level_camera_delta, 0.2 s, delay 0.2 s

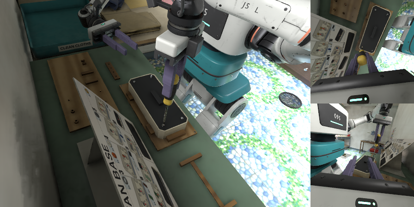R -59 439 668, 74 7 -67, -67 0 -74, 44. L 74 367 390, 0 100 0, 56 0 83, 29. Base. Camera 583, 7 74 67, 100 -9 0

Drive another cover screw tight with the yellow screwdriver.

R500500500500500500499 L500498499501416500472 B500500500
